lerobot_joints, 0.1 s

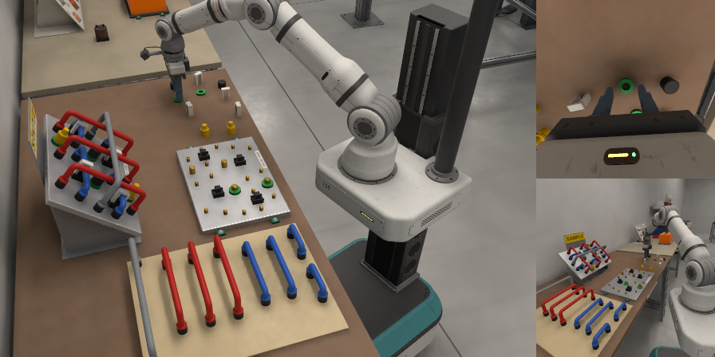R joints 70 50 68 0 62 -50, 287 -637 28, 0 0 -100, -34 -94 0, 44. Torso joints 453. Base. Camera 1025 783 978, -47 -60 -64, -79 62 0
{"j1.pos": 70.4, "j2.pos": 50.5, "j3.pos": 67.7, "j4.pos": 0.1, "j5.pos": 61.8, "j6.pos": -50.4, "grip.pos": 40, "t1.pos": 452.8, "forward.pos": 0.0, "left.pos": 0.0, "turn_left.pos": 0.0}

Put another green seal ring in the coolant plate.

{"j1.pos": 70.4, "j2.pos": 50.9, "j3.pos": 67.7, "j4.pos": 0.1, "j5.pos": 61.3, "j6.pos": -50.4, "grip.pos": 40, "t1.pos": 452.8, "forward.pos": 0.0, "left.pos": 0.0, "turn_left.pos": 0.0}
